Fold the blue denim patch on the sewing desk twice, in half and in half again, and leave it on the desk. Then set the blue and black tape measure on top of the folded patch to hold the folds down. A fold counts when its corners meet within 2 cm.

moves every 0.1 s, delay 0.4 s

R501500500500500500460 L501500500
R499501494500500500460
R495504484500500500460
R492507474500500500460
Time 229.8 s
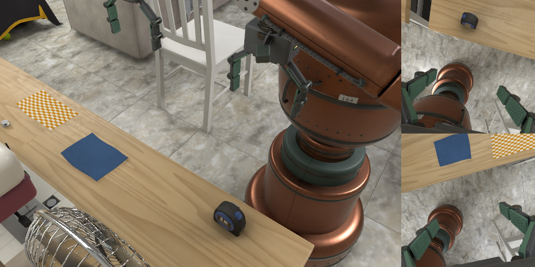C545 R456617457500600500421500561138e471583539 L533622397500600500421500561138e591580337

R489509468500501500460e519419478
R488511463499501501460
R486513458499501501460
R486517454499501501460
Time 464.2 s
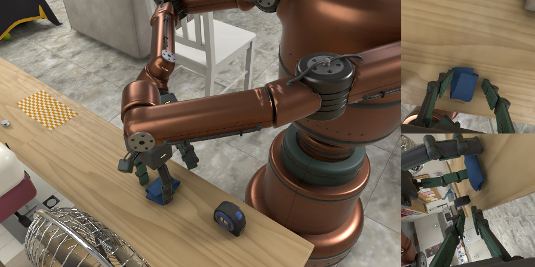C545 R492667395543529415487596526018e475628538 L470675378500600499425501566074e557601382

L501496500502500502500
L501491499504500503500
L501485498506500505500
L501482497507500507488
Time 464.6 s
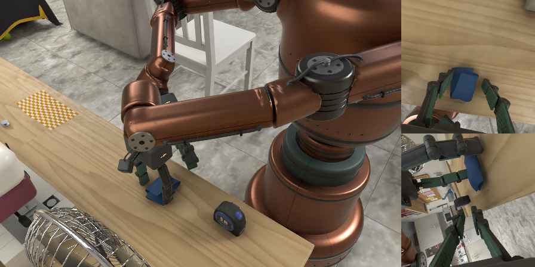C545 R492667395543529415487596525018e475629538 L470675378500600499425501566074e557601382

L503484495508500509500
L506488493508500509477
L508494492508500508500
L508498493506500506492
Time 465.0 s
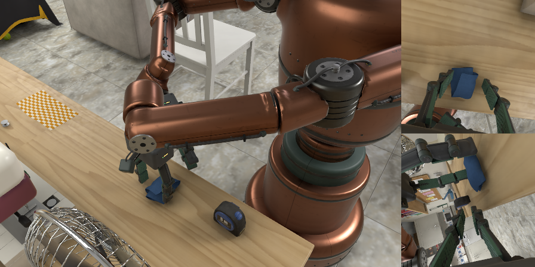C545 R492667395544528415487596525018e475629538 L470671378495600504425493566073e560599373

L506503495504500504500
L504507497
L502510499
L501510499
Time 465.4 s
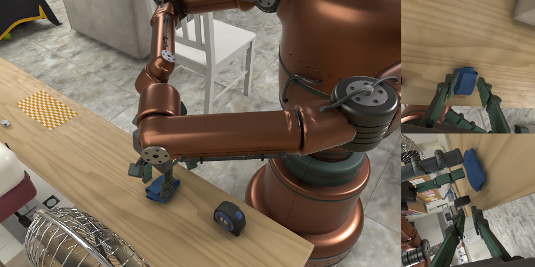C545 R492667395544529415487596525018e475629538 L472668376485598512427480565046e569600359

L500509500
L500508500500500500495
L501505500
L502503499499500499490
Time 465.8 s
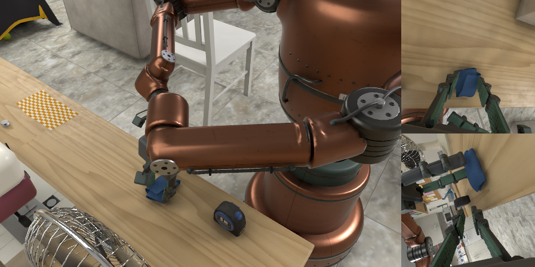C545 R492667395544529415487596526018e475629538 L473671375483598514427478565047e570603357

L503502498
L503502498499500499497
L503502498499500499500
L503502498499500498496
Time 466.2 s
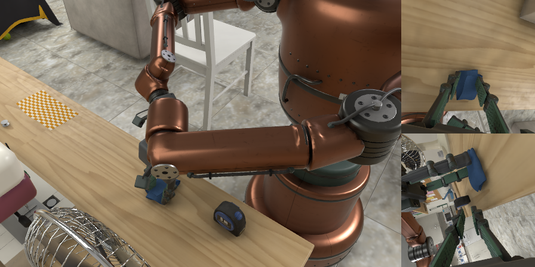C545 R492667395544529415487596526018e475629538 L473673375484598514427479565036e570604357

L503502498498500498500
L503501499498500498500
hold
hold
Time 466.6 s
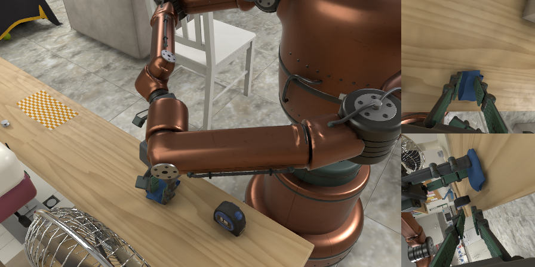C545 R492667395543529415487596526018e475629538 L474673374485598512426481565027e570603357

hold
hold
L500501500498500497500
L500502500496500495500
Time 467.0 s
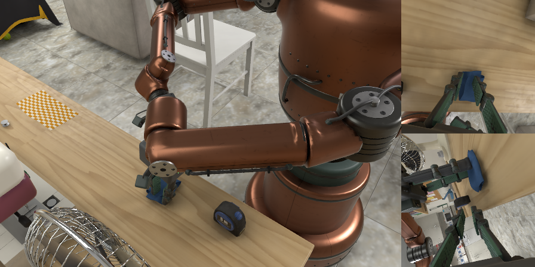C545 R492667395544529415487596526018e475629538 L474673374487599511426483565028e569603358

L499502501494500494500
L500502501495500494496
hold
L502502498499500498492
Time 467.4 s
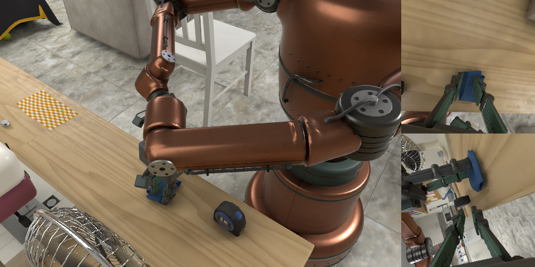C545 R492667395543529415487596526018e475629538 L474674374489599509426486566028e568602360

L503501497
L503501497500500501497
L503501498
L503501498
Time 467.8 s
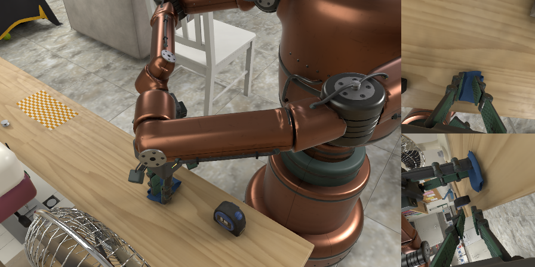C545 R492667395544529415487596525018e475629538 L474674374495600505425493566019e564601366

hold
L502501499
hold
hold
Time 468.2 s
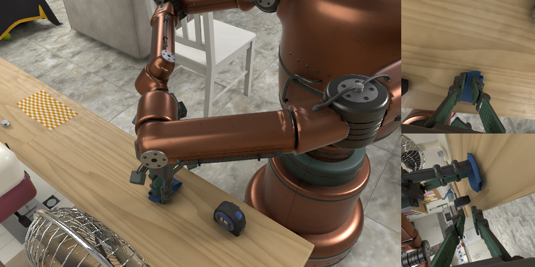C545 R492667395544529415487596525018e475629538 L475674373494600505425492566016e565601364

R499497503502500501500 L501497500
R497495506503500502500 L501493500
R495492510505499503500 L501486500
R495492511506499503500 L501482500500499500500
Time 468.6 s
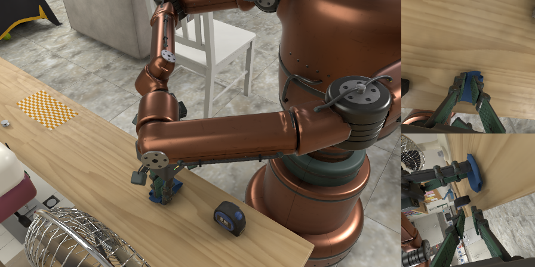C545 R492667395544529415487596526018e475629538 L475674373494600505425492566016e566601363

R494490513507499504500 L501483500500494500500
R494490514507499504500 L502487500500488500500
R494489515508499504500 L502491501500483499500
R494489515508499504500 L502493501501481499534
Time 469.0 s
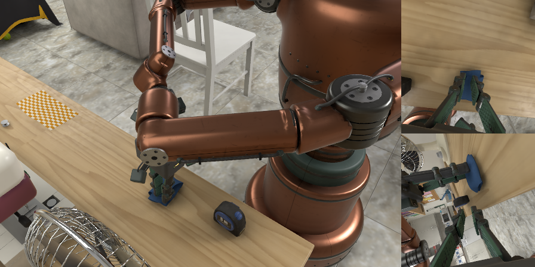C545 R490665398543534416484594530018e473621539 L475670373494600505425492566016e566599363

R493488515508498505500 L502495502501480499500
R493488515509498505500 L502495502500479499500
R492487515508498504500 L502496502500478499500
R492488515508499504500 L502496502500478499500
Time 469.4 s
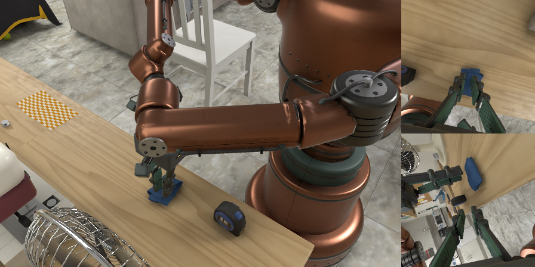C545 R488662402542542420480591538018e472612541 L476667373494600504416493554016e566597362

R492490515507499504500e502463499 L502497502500478499500
R494491514507499504500 L501497502500478499500
R495492512506499503500 L502497502500477499500
R497493510505499502500 L502498502501477499500
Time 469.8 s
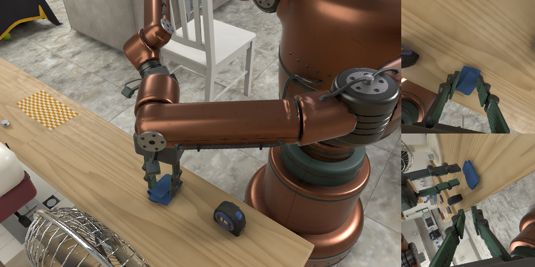C545 R485657408541554426474584547018e471595542 L476665374494600503404494527051e566596362

R498495506503499502500 L503498502500476499500
R499497502502499501500 L503498502500476499500
L503498502500476499500
L502498502501477499500
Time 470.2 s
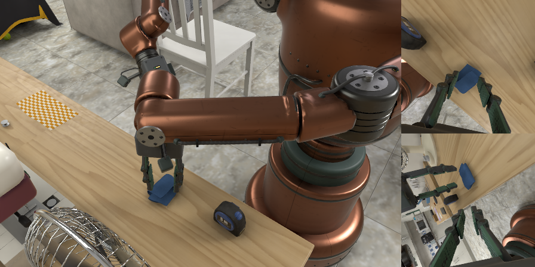C545 R483654413539561431470580553018e472583541 L476664375495600501400495500050e566595362

L502499502501477499500
L502499502500477499500
L502499502500477499500
L502500502500477499500
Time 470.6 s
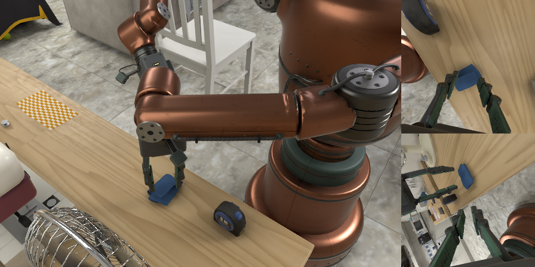C545 R482654413539562432469578554018e472582540 L477664375496600500404496471050e566594362

L502500502500477499500
L502500502500478499500
L502500502500478499500
L502500501500479499500
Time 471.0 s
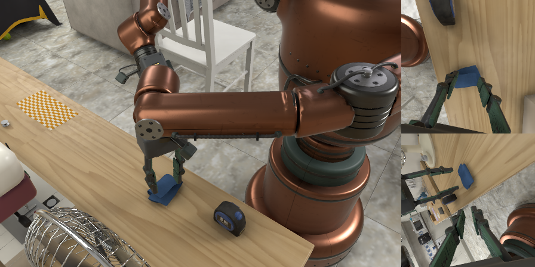C545 R482654413539562432469578554018e472582541 L478664376498600500416498445050e565594363

L502501501500479499500
L502500501500480499500
L502500501501481499500
L502500502501483499500
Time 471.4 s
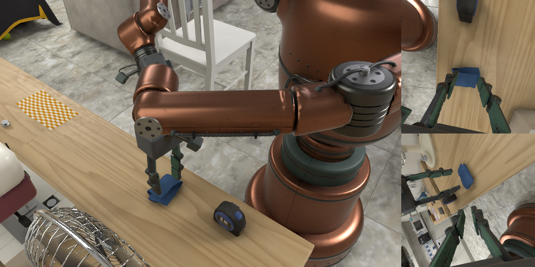C545 R482654413539562432469578554018e472582541 L478664377499600499434499425050e565593364

L502500501500488500500
hold
L501500500
hold
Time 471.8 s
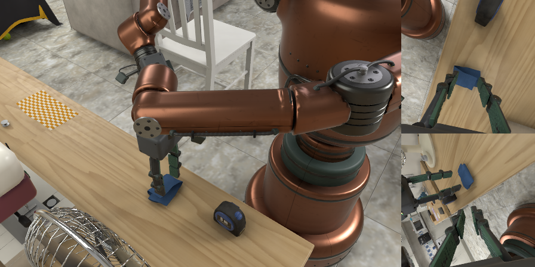C545 R482654413539562432469578554018e472582541 L478664377500600500452500412050e564594365

hold
L500501500501505500512
L498502500501510499500
L497504500501515499500
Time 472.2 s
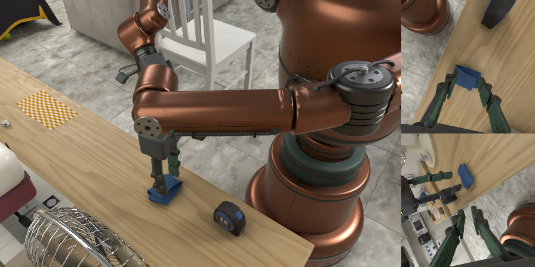C545 R482654413539562432469578554018e472582541 L479664377500600499459500409050e565594364

L496505501501518499500
L496505500501519499500
L496505500501520499500
L497505500501518500500
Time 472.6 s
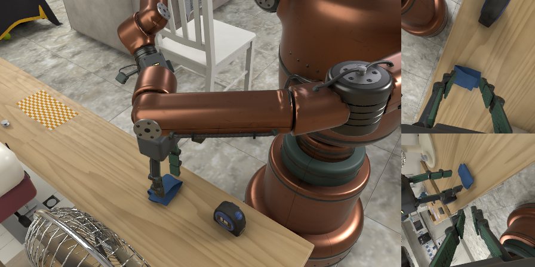C545 R482654413539562432469578554018e472582541 L478665377501600500450501413062e564594366

L497505500501515500500
L499508500501510500500
L500511500
L500513500
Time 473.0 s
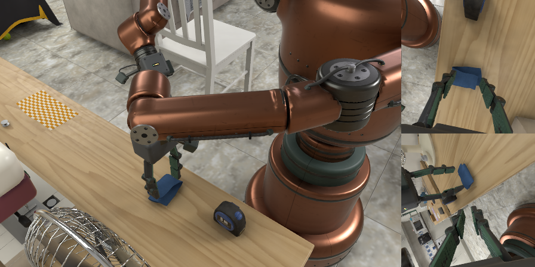C545 R482654413539562432469578554018e472582540 L476667377503600501431503427062e561596370

L500513500
L500512500
L501510501
L501506500
